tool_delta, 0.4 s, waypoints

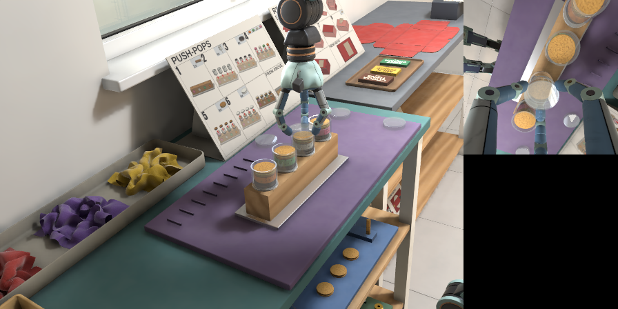R 106 505 1010, -3 99 -15, -75 8 65, 51, tips 0 -31 146, 29 17 146, -31 18 146. Base. Camera 651, -5 48 87, 99 10 0

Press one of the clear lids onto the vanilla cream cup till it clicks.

R507497505495491500485t500524490i467482482m535483483 B500500500
